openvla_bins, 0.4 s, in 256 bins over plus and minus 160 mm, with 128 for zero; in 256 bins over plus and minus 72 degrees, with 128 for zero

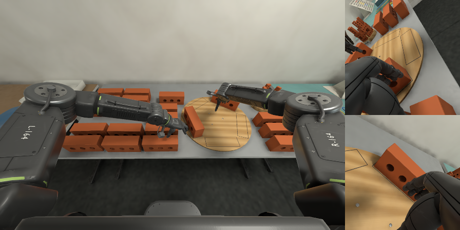R 303 -63 749, 0 66 76, 58 -61 53, 81, tips 13 -11 103, 18 89 104, 3 90 106, -11 90 102, -23 88 86. L 24 101 605, 0 66 75, -97 19 -17, 81, tips 13 11 103, 18 -85 105, 3 -90 106, -11 -89 102, -23 -88 85. Base. Head 0 49. Camera 659, 0 -66 -75

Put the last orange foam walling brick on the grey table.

129 128 128 128 128 128 255 128 128 128 128 128 128 128 128 128 128 128 128 128 128 128 129 127 128 128 128 128 255 128 128 128 128 128 128 128 128 128 128 128 128 128 128 128 195 80 128 128 128
